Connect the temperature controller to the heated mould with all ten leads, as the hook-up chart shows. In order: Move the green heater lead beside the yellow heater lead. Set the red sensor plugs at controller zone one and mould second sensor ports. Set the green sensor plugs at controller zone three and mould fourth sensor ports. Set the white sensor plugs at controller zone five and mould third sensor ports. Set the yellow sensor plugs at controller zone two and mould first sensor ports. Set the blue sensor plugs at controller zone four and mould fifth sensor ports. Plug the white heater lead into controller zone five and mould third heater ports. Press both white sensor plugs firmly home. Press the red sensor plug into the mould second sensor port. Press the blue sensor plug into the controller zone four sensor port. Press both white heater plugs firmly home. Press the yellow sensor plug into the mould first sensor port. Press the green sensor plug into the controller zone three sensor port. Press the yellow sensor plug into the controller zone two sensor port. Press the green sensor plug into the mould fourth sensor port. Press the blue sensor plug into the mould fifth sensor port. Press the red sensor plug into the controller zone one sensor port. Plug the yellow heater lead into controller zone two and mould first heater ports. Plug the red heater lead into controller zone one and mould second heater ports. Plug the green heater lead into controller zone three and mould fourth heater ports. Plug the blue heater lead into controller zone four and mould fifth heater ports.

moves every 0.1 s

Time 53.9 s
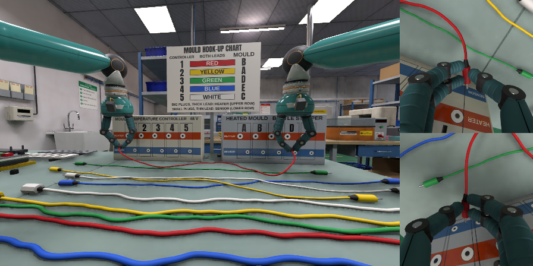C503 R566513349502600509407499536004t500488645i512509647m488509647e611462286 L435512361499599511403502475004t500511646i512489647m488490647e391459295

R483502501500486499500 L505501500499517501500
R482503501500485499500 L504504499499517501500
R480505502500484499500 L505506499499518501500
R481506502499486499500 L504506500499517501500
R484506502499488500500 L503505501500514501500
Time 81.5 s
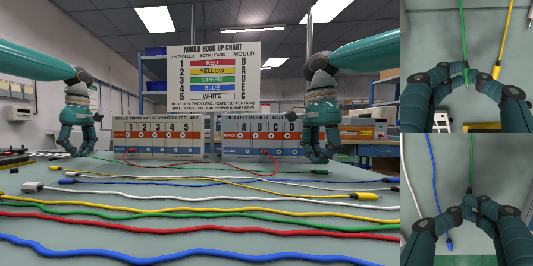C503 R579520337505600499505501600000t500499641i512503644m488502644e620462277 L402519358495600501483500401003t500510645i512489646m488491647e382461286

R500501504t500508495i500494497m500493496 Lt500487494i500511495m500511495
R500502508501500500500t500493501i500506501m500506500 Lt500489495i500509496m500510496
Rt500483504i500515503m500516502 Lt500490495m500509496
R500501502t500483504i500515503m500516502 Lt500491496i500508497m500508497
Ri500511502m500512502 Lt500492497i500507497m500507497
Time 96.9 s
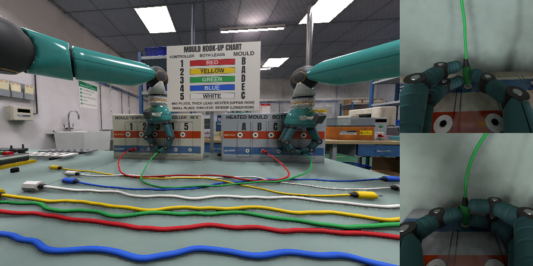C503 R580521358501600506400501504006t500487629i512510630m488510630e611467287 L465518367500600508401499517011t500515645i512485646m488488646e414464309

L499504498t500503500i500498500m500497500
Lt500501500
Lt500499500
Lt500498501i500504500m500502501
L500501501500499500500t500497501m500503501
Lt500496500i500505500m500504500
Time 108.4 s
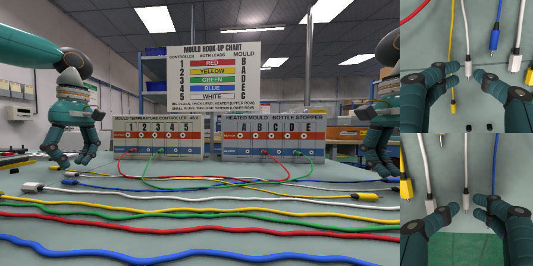C503 R597520314505600501498499600018t500482645i512517647m488517646e634456251 L421520334495600501478500402018t500518646i512483646m488483647e375456277

R500500500 L500500500
hold
L500501500
R500505501 L500505498500499500500
R500510501499499500500 L499510497501498500500
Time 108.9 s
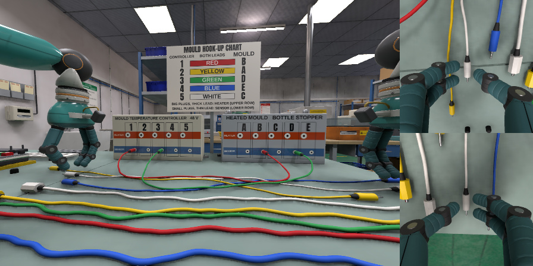C503 R597522314505600500498500600018t500482645i512517647m488517646e634456251 L421521333495600501479500402018t500518646i512483646m488483647e375457277

R500512501 L498512498
R500511500500499500500 L499511499
R500509500 L500509500
R500507500 L500507500
R500505500 L500505499
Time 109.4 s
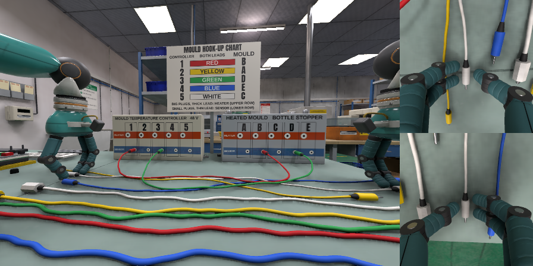C503 R597526314505600500497500600018t500482645i512516646m488517646e634458252 L421526333495600502480501402018t500518645i512483646m488483647e375458277

R500505499 L500504500
L500504500
Li500500501
Ri500501501
hold
Rt500503501i500497501m500496500 Lt500496500i500503500m500504500
Rt500504500m500495500 Li500504500m500505500
Ri500496500 Lt500495500
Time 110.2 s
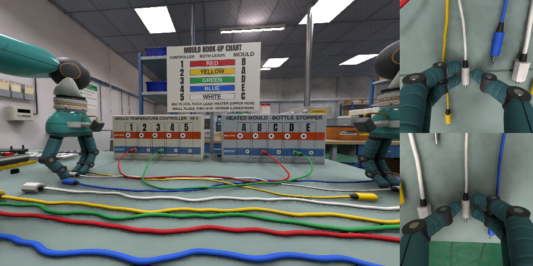C503 R597526314505600501497499600013t500484646i512515647m488513647e634458252 L421526333495600502480501402013t500516645i512486646m488486647e375458277

Rt500505500i500495500m500495500 Lt500495500i500504500m500505500
Rt500505500i500495500m500495500 Li500504500m500505500
Rm500495500 Lt500496500i500504500m500505500
Rt500501500i500499500m500499500 Lt500499500i500499500m500501500
Rt500504498i500497499m500497498 Lt500496498i500502499m500503498
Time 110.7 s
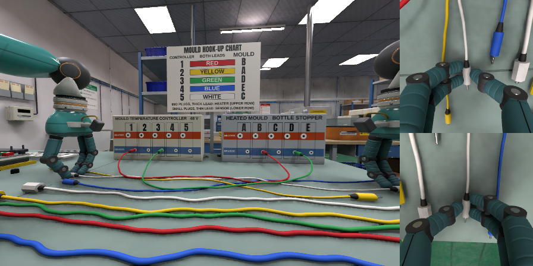C503 R597526314505600501497500600008t500487646i512512647m488511647e634458252 L421526333495600502480501402008t500513646i512488646m488489647e375458277

R500503500t500508497i500495498m500494497 L500501500t500493497i500504498m500505497
R500500500t500510495i500493497m500492496 L500497500t500490496i500507498m500507497
R500495499t500509496m500493497 L500493499
R500490498t500509496m500492497 L500489497
R499486495t500507497i500494498m500494498 L500488495t500495498i500504498m500505498
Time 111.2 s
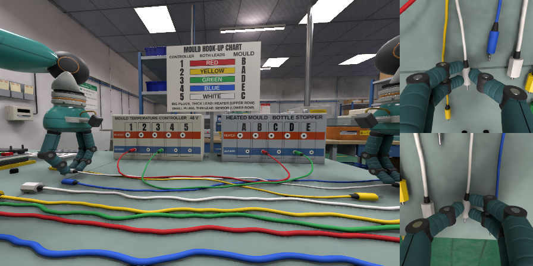C503 R597523313505600500497500600006t500488645i512512646m488510646e634457251 L421523332495600502480501402005t500512645i512488646m488490646e374457276

R499485494t500505498i500495499m500495498 L500488495
R499490496 L500492496
hold
Rt500506498 L500500500
hold
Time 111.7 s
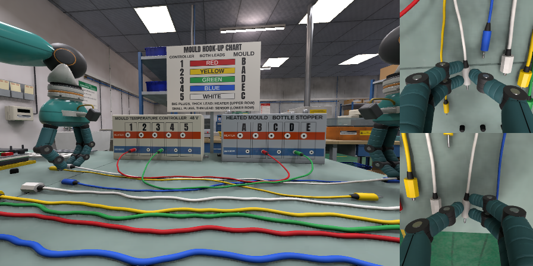C503 R596520312505600500497500600006t500488645i512511647m488510646e634456249 L421520331495600502480501402006t500512645i512488646m488490646e374456274

R500499499 L500499499
R500494494 L499494492
R500489488 L499489484
R499488485 L498488479
R499489484 L498489476
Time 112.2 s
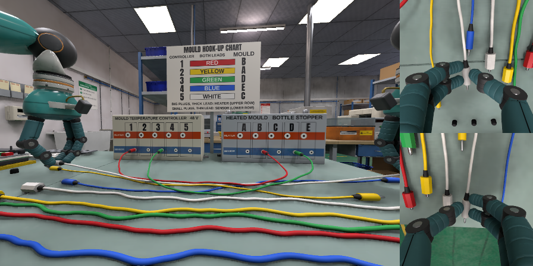C503 R596516307505600500497500600006t500488645i512511647m488510646e635454246 L420516324495600502480501402006t500512645i512488646m488490646e372454270

R499490481499498500500 L498490473499502500500
R499491480499495500500 L498492472499505500500
R499492484500492500500 L499493477500508500500
R499492490500489500500 L501492486500511500500
R496490501500487500500 L509490498499513500500
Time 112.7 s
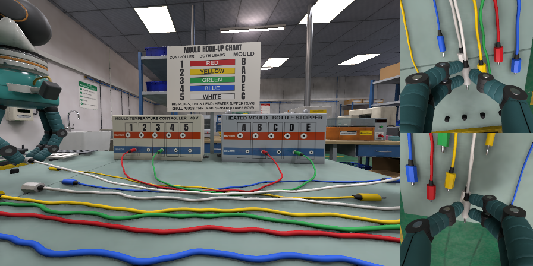C503 R596511299505600501483500599006t500488645i512511647m488510646e636450238 L420511312495600503467501406006t500512645i512488646m488490646e368451260

R491488511499485500500 L518488507499515500500
R487487518499483500500 L528487515499517500500
R486487522500482500500 L534488520499518500500
R486490523500482500500e493503528 L537490521500518500500e522501538
R486493523500482500500 L537493520500518500500
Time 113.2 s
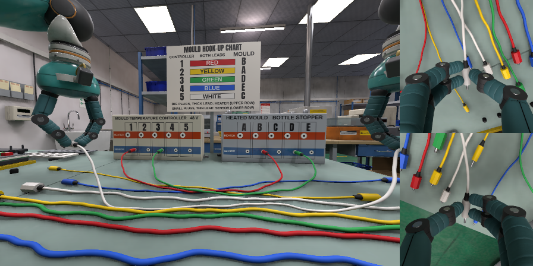C503 R588504310505600502453501588006t500488645i512511647m488510646e633452249 L437505321496600503438500421006t500512645i512488646m488490646e376452276

R486496523500481500500 L536495519500519500500
R486499522500481500500 L535498519500519499500
R485501523500481500500 L536500521500519499500
R484501524500481500500 L538501522500519500500
R484501525500481500500 L538501522501519500500e532502527
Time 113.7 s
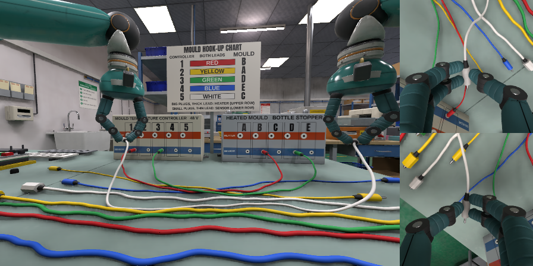C503 R580504322504600503425501566006t500488645i512511647m488510646e628456264 L457504332497600503415499448006t500512645i512488646m488490646e391455294

R485501525500482500500 L537501521501518500500
R485502524500482500500 L535502521501518500500
R486503524500482500500 L533504521500518500500
R487503524501482500500e486502518 L530504520500518499500
R488504524501482500500 L527504519500518499500
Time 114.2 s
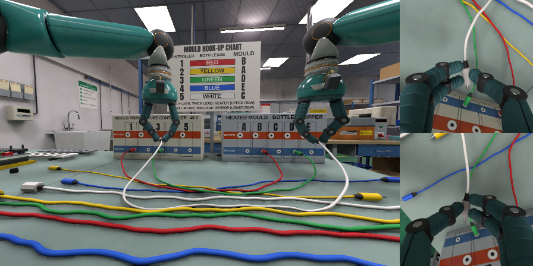C503 R573505336503600504407501537006t500488645i512511647m488510646e620458276 L474505344499600504402500480006t500512645i512488646m488490646e409457306

R489507522500482500500 L525506519501518500500e526503511
R489511521500481500500 L525509520501518500500e527503510
R490517521500481500500 L524515520500519500500e526508509
R491520521500482500500 L521519519500518500500
R493520518500486500500 L515520517501514500500
